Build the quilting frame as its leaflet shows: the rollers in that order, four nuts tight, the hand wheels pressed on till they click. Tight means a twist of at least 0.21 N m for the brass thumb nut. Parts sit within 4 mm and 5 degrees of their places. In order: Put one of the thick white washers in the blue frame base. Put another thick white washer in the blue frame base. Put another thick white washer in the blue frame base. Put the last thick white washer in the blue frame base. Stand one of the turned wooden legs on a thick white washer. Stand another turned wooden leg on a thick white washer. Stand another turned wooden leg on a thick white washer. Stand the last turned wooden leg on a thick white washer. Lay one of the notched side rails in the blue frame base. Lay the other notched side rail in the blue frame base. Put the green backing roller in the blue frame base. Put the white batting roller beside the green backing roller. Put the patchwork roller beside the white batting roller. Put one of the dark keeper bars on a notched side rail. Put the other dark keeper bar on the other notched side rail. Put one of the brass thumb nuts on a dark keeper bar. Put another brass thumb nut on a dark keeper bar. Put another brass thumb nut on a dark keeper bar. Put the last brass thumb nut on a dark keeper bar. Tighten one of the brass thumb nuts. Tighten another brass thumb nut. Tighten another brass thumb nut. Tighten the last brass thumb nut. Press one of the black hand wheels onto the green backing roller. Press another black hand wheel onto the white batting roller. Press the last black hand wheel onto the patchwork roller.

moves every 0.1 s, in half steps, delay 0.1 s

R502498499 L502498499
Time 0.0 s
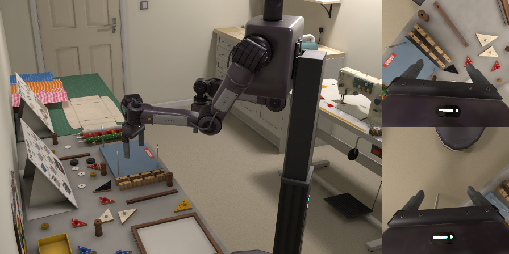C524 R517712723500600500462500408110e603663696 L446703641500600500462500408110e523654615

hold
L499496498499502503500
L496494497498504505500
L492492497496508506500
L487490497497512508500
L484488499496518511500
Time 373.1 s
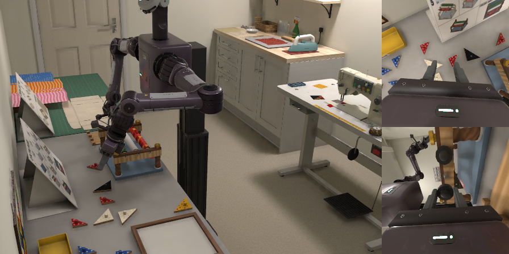C524 R415722757544500410500600500039e404639838 L420699604458591506514500599043e522630606

R506502486
hold
hold
hold
hold
hold
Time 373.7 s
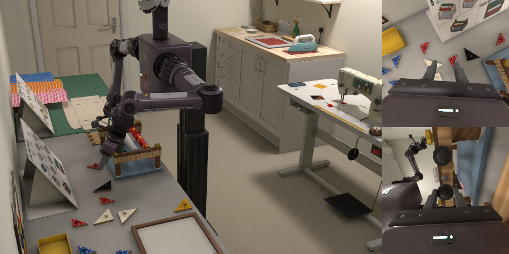C524 R416723755544500410500600500039e404640837 L420699604458591506514500599043e522630606

hold
hold
R502500499
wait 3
R492498493500502500500
R483498484
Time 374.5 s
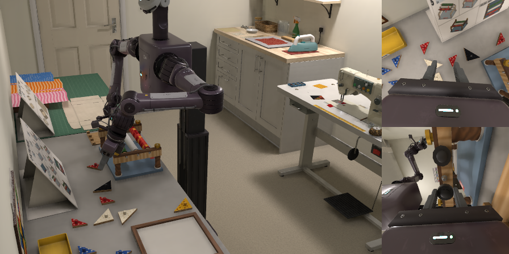C524 R415723754543500410500600500039e404640837 L420699604458591506514500599043e522630606

R479498479500502500500
R481498480500504500500
R493500486
R502500490
R505498493
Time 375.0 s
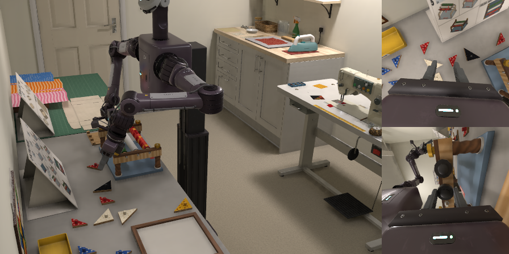C524 R411723749541500409500600500039e403642836 L420699604458591506514500599043e522630606

R505498493
R504498494
R504500494
R505500493
R505498491
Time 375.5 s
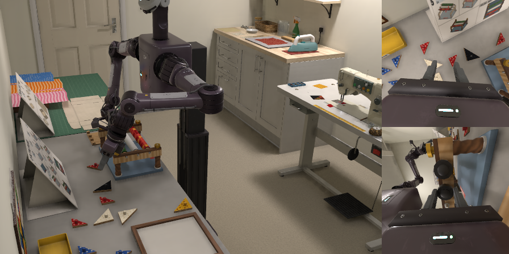C524 R412723747541500409500600500039e402642836 L420699604458591506514500599043e522630606

R505498496
hold
hold
R503500496
R505500493
R505500493
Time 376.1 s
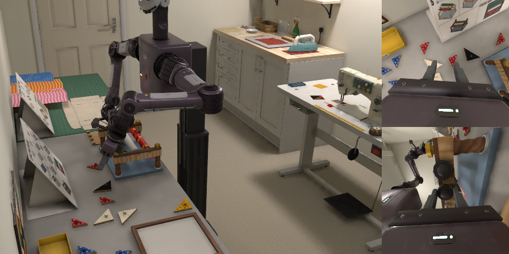C524 R413723745541500409500600500039e402643835 L420699604458591506514500599043e522630606

R505500493
R505500491
hold
hold
R503500496
R499500503
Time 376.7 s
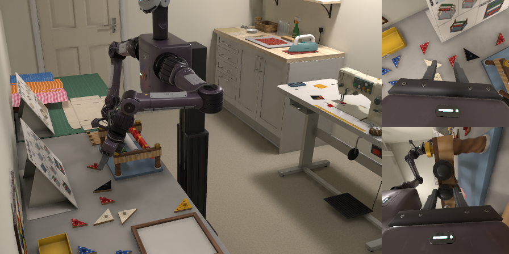C524 R413723745541500409500600500039e402643835 L419699604458591506514500599043e522630606

R497500508
R495500509
R497500508
R497500508
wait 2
R500500504
R501500502
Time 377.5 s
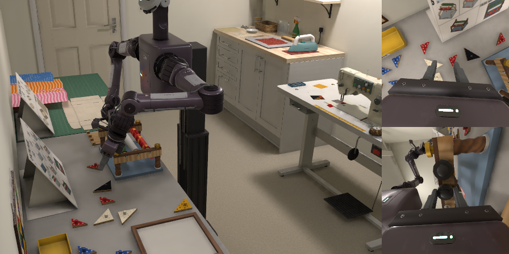C524 R413723746542500409500600500039e402643835 L420699604458591506514500599043e522630606

R503500501
R502500499500500500514
R502500499500500500513
hold
hold
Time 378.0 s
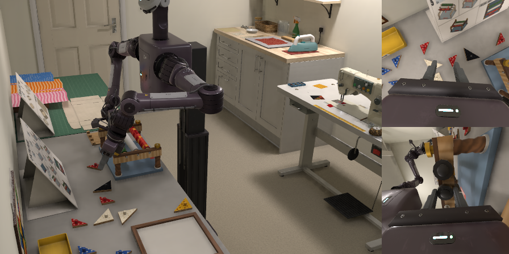C524 R413723745541500409500600500054e402643835 L419699604458591506514500599043e522630606

hold
hold
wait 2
R497498513
R488498526
R467500536504502503500
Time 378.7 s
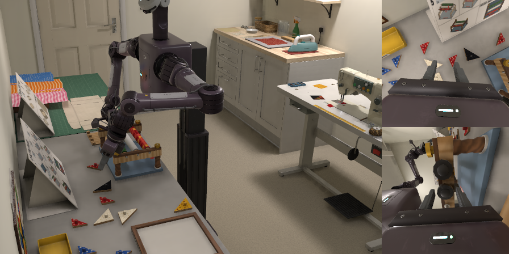C524 R411723748541500409500600500052e403642836 L420699604458591506514500599043e522630606

R444502536508506507504
R419506517516512514500
R404510491525516519500
R400510478532518520500
R401510475536522523500
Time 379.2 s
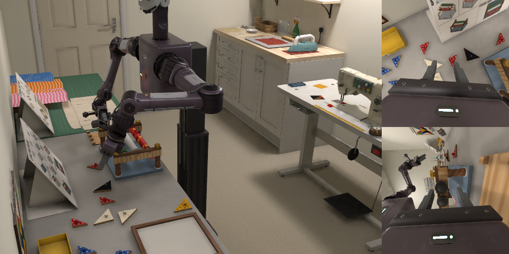C524 R388725750529523407488597520056e404636838 L419699604458591506514500599043e522630606

R398512479538524524500
R399514480542524522500
R398514483545526520500
R400514487549526518500
R400512487550526516500e466498476
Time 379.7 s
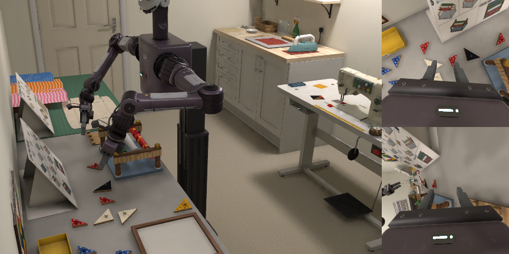C524 R360729745500562422480577561056e402633838 L420699604458591506514500599043e522630606

R398510488550528516500e451498464
R399510489551528513500
R399510489551526508500
R401508488549524505500
R402506490546524504500
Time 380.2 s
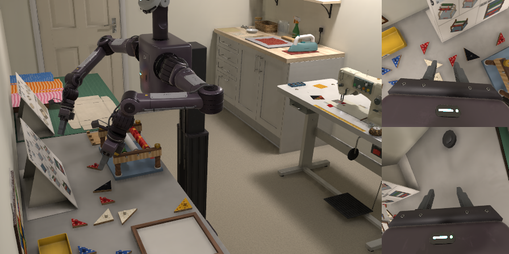C524 R331732741478590462493537592056e385634822 L420699604458591506514500599043e522630606

R403504492544524503500
R404502491540522500500
R412500492535518498500
R420498490528514498500
R442500491517508498500
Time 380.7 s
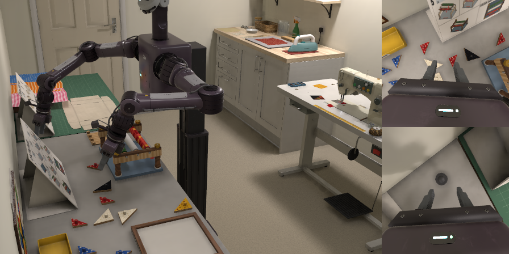C524 R305732739474597500511503599056e370635788 L419699604458591506514500599043e523630606

R465500493
R484502499
R496502502
hold
hold
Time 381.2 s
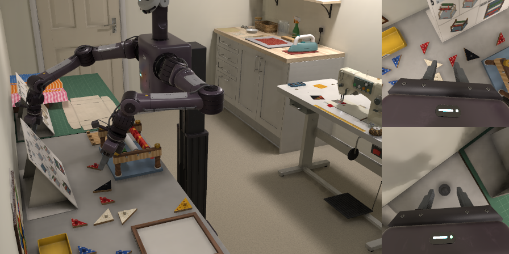C524 R299733737474597503512500599056e370636780 L420699604458591506514500599043e523630606

hold
hold
R504508500
R508520498500502500500
R509536496
